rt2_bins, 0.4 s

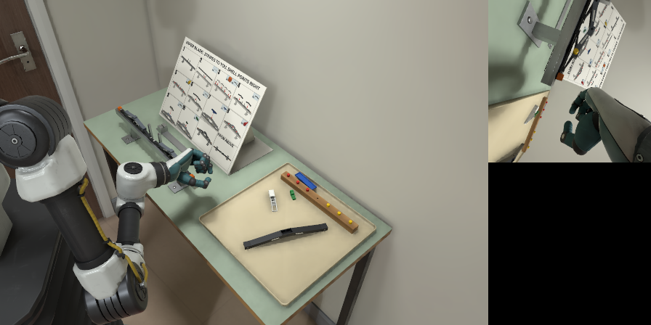R 277 -456 131, -17 -92 -35, 98 -20 3, 6, tips 18 32 106, 18 63 107, 6 43 74, -10 41 66, -21 39 60. Base. Camera -515 -463 916, 73 -7 -68, -10 -100 0

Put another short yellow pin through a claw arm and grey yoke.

0 110 59 128 166 78 45 238 128 128 128 128 128 128 128 128 128 128 128 128 128 128 128 128 128 128
